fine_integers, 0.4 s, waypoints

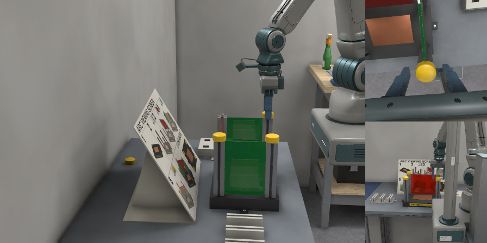R 359 175 212, 0 0 -100, -4 -100 0, 58. Base. Camera 495 1586 619, 9 -95 -30, -100 -9 -2
35944,17473,21182,-31378,569,-22,5779,0,0,0

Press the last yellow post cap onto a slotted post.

36047,17294,23096,-31399,559,-36,5779,4,2,0
